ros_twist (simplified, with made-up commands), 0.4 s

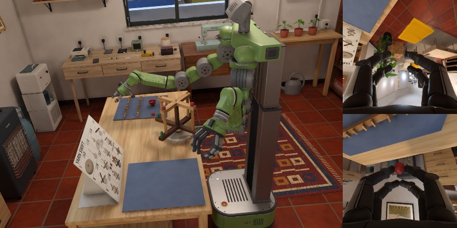R 846 -296 123, 68 -26 -68, 35 94 0, 16, tips 18 -17 146, 18 16 146, -18 6 143, -18 -8 143. L 354 661 311, 54 47 -70, -66 75 0, 37, tips 18 26 146, 18 -26 147, -18 -26 146, -18 26 146. Base. Camera 467 1594 1032, 0 -87 -50, -100 5 -7

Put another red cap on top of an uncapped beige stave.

right_twist: {linear: {x: -0.001, y: 0.001, z: 0.079}, angular: {x: 0.00, y: 0.00, z: 0.00}}
right_gripper: {position: 0.002}
right_thumb: {thumb_x: 0.000, thumb_y: 0.000, thumb_z: 0.000}
right_index: {index_x: 0.000, index_y: 0.000, index_z: 0.000}
right_middle: {middle_x: 0.000, middle_y: 0.000, middle_z: 0.000}
right_ring: {ring_x: 0.000, ring_y: 0.000, ring_z: 0.000}
left_twist: {linear: {x: -0.001, y: 0.000, z: 0.081}, angular: {x: 0.00, y: 0.00, z: 0.00}}
left_gripper: {position: 0.037}
left_thumb: {thumb_x: 0.000, thumb_y: 0.000, thumb_z: 0.000}
left_index: {index_x: 0.000, index_y: 0.000, index_z: 0.000}
left_middle: {middle_x: 0.000, middle_y: 0.000, middle_z: 0.000}
left_ring: {ring_x: 0.000, ring_y: 0.000, ring_z: 0.000}
cmd_vel: {linear: {x: 0.000, y: 0.000}, angular: {z: 0.000}}
